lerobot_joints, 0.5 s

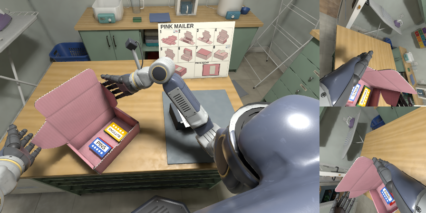R joints 40 35 -44 110 60 -78 86, 495 -47 1093, 1 97 -24, 83 -14 -54, 31, tips 55 104 75, 27 145 96, 4 155 100, -17 146 96, -40 124 85. L joints 53 14 -57 135 19 -81 109, 465 120 1089, 58 -78 -24, -59 -60 53, 30, tips 56 -104 74, 27 -144 97, 5 -154 102, -18 -147 96, -41 -125 83. Torso joints 617. Base. Head -32 52. Camera 97 -40 1471, 52 -33 -79, -53 -85 0
{"right_j1.pos": 39.7, "right_j2.pos": 34.7, "right_j3.pos": -44.4, "right_j4.pos": 109.9, "right_j5.pos": 59.5, "right_j6.pos": -78.3, "right_j7.pos": 85.5, "right_grip.pos": 32, "right_thumb_x.pos": 55.4, "right_thumb_y.pos": 103.9, "right_thumb_z.pos": 74.6, "right_index_x.pos": 27.1, "right_index_y.pos": 144.9, "right_index_z.pos": 95.5, "right_middle_x.pos": 4.4, "right_middle_y.pos": 154.8, "right_middle_z.pos": 99.9, "right_ring_x.pos": -17.4, "right_ring_y.pos": 146.1, "right_ring_z.pos": 96.4, "right_little_x.pos": -40.0, "right_little_y.pos": 123.6, "right_little_z.pos": 84.7, "left_j1.pos": 53.5, "left_j2.pos": 13.6, "left_j3.pos": -57.1, "left_j4.pos": 134.8, "left_j5.pos": 18.6, "left_j6.pos": -81.5, "left_j7.pos": 108.8, "left_grip.pos": 31, "left_thumb_x.pos": 55.9, "left_thumb_y.pos": -104.0, "left_thumb_z.pos": 74.1, "left_index_x.pos": 26.7, "left_index_y.pos": -143.7, "left_index_z.pos": 96.6, "left_middle_x.pos": 4.7, "left_middle_y.pos": -153.7, "left_middle_z.pos": 101.6, "left_ring_x.pos": -17.9, "left_ring_y.pos": -146.5, "left_ring_z.pos": 95.8, "left_little_x.pos": -40.5, "left_little_y.pos": -125.0, "left_little_z.pos": 82.7, "t1.pos": 616.7, "forward.pos": 0.0, "left.pos": 0.0, "turn_left.pos": 0.0, "pan.pos": -32.1, "tilt.pos": 51.9}

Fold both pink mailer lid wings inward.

{"right_j1.pos": 39.3, "right_j2.pos": 34.6, "right_j3.pos": -44.5, "right_j4.pos": 110.1, "right_j5.pos": 59.3, "right_j6.pos": -78.1, "right_j7.pos": 85.9, "right_grip.pos": 31, "right_thumb_x.pos": 55.3, "right_thumb_y.pos": 103.6, "right_thumb_z.pos": 74.3, "right_index_x.pos": 27.2, "right_index_y.pos": 144.5, "right_index_z.pos": 95.7, "right_middle_x.pos": 4.4, "right_middle_y.pos": 152.6, "right_middle_z.pos": 102.4, "right_ring_x.pos": -17.5, "right_ring_y.pos": 144.1, "right_ring_z.pos": 98.3, "right_little_x.pos": -40.1, "right_little_y.pos": 123.4, "right_little_z.pos": 84.9, "left_j1.pos": 52.9, "left_j2.pos": 12.0, "left_j3.pos": -57.9, "left_j4.pos": 135.6, "left_j5.pos": 16.7, "left_j6.pos": -81.5, "left_j7.pos": 108.9, "left_grip.pos": 31, "left_thumb_x.pos": 55.9, "left_thumb_y.pos": -104.4, "left_thumb_z.pos": 74.2, "left_index_x.pos": 26.6, "left_index_y.pos": -144.2, "left_index_z.pos": 95.9, "left_middle_x.pos": 4.8, "left_middle_y.pos": -153.9, "left_middle_z.pos": 101.4, "left_ring_x.pos": -18.1, "left_ring_y.pos": -142.1, "left_ring_z.pos": 100.8, "left_little_x.pos": -40.6, "left_little_y.pos": -125.2, "left_little_z.pos": 82.4, "t1.pos": 616.7, "forward.pos": 0.0, "left.pos": 0.1, "turn_left.pos": 0.0, "pan.pos": -32.0, "tilt.pos": 51.9}
